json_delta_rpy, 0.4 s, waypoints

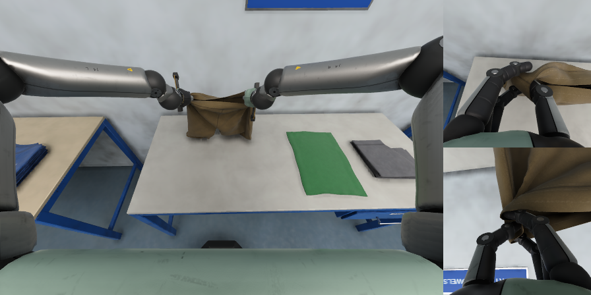R 766 -142 1158, 84 -1 -55, 1 100 0, 0, tips 0 -2 141, 23 -12 140, 0 12 150, -23 -12 140. L 765 175 1157, 83 0 -55, 0 -100 0, 0, tips 0 -1 142, 23 14 139, 0 -13 151, -23 14 139. Base. Head 0 52. Camera 133 0 1578, 61 0 -79, 0 -100 0

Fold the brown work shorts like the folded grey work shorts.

{"right": {"position": {"x": -30.0, "y": 0.0, "z": -12.0}, "rotation": {"roll": 0.0, "pitch": 1.1, "yaw": 0.0}, "thumb": {"thumb_x": 0.0, "thumb_y": 19.2, "thumb_z": -12.9}, "index": {"index_x": 0.0, "index_y": -2.1, "index_z": -1.3}, "middle": {"middle_x": 0.0, "middle_y": -26.9, "middle_z": -12.6}, "ring": {"ring_x": 0.0, "ring_y": -2.7, "ring_z": -1.2}}, "left": {"position": {"x": -30.0, "y": 0.0, "z": -12.0}, "rotation": {"roll": -0.1, "pitch": 1.1, "yaw": 0.1}, "thumb": {"thumb_x": 0.0, "thumb_y": -18.4, "thumb_z": -14.0}, "index": {"index_x": 0.0, "index_y": 0.2, "index_z": -0.1}, "middle": {"middle_x": 0.0, "middle_y": 29.3, "middle_z": -13.9}, "ring": {"ring_x": 0.0, "ring_y": 0.1, "ring_z": -0.1}}, "base": {"forward": 0.2, "left": -0.1, "turn_left": 0.0}, "head": {"pan": 0.1, "tilt": -0.1}}
